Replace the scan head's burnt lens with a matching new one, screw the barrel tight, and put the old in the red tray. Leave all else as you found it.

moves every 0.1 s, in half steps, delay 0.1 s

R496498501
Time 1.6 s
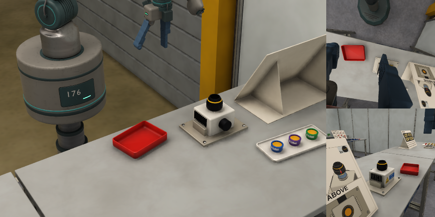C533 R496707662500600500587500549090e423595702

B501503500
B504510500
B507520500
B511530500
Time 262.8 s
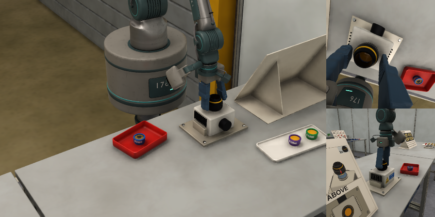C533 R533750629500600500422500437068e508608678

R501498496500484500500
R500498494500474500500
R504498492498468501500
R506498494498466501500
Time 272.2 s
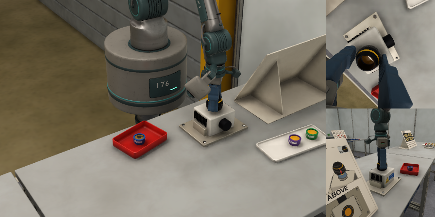C533 R538751627500600500475500403060e511610677

R499498503500500500460
R499498503500500500460
R500498500500500500490
R500498500500500500490
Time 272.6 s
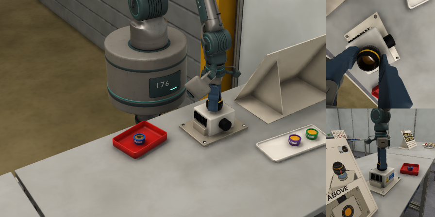C533 R539751627500600500475500403054e511610677

R500498500500500500490
hold
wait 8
R496498499500512500500
R494498500500520500500
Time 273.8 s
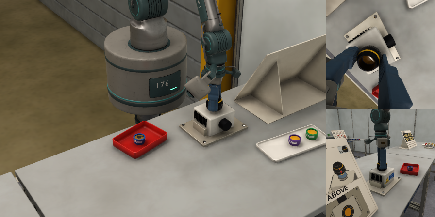C533 R539751627500600500474500403054e511610677

R494498500499516498500
hold
hold
hold
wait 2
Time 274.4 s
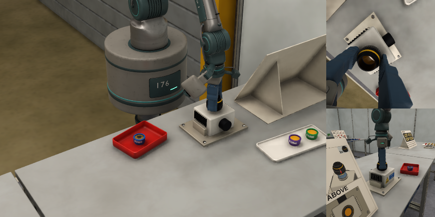C533 R538751627500600500467500406054e511610677

hold
hold
R497498499500504500516
hold
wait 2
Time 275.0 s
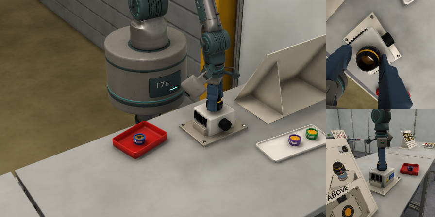C533 R538751627500600500465500406070e511610677

hold
R498492501
R496488495498500501504
R496478495
R499468498500500500506
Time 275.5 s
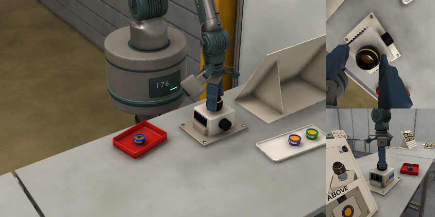C533 R537750626500600500465500406074e510610678

R500452500
R498440501500500500504
R493434504
R488436508500500500503
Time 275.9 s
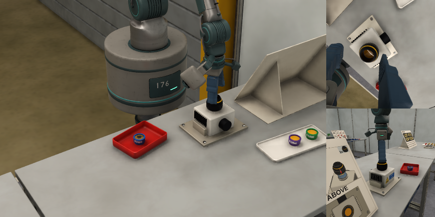C533 R537740625500600499465500406084e507605683

R479440513
R469446519
R460454524
R459460527501500502503
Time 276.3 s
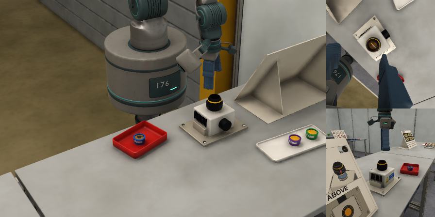C533 R532726629500600499465499406087e499598695

R464468525
R473478520
R485488512
hold
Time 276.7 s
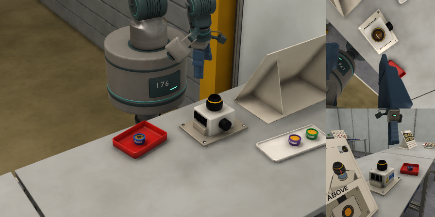C533 R525721633500600499465499406090e496596700

R499498503
hold
hold
hold
